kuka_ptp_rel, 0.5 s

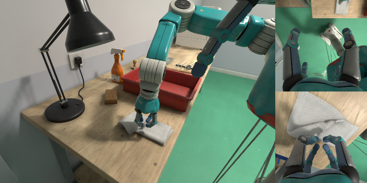R joints 92 56 -106 99 -85 62 119, 472 -261 57, 2 -6 -100, -48 87 -6, 18, tips 0 -17 122, 15 0 121, 0 15 121, -15 0 121. L joints 119 24 -76 70 -62 98 -16, 418 -29 362, 0 0 -100, 0 -100 0, 126, tips 0 73 123, 73 0 123, 0 -73 123, -73 0 123. Torso joints 475. Camera 610 114 422, -23 -83 -50, -97 24 5

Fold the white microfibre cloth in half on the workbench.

R: PTP_REL {A1 -0.82, A2 -2.57, A3 -1.85, A4 1.15, A5 -3.99, A6 -0.08, A7 20.09}
R: GRIP(7.1)
R: SET_thumb({thumb_x 0.0, thumb_y 0.5, thumb_z 1.1})
R: SET_index({index_x -1.7, index_y 0.0, index_z 1.3})
R: SET_middle({middle_x 0.0, middle_y -1.0, middle_z 1.4})
R: SET_ring({ring_x 1.2, ring_y 0.0, ring_z 1.3})
